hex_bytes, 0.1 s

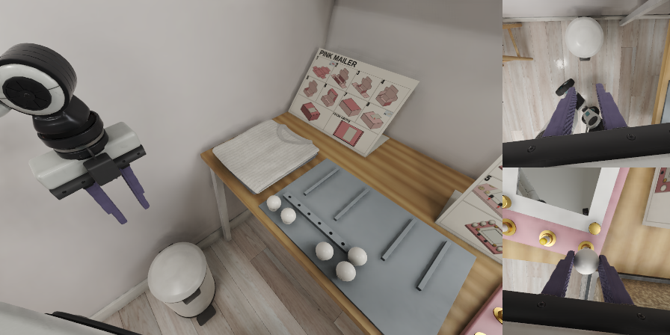R 778 495 -120, 0 100 0, 78 0 62, 42. L -236 364 233, 0 100 0, 69 0 72, 36. Base. Camera 588, 0 73 69, 100 0 0

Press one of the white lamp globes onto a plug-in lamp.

8007FC82E800800800BF7800800800800800800B8E800800800
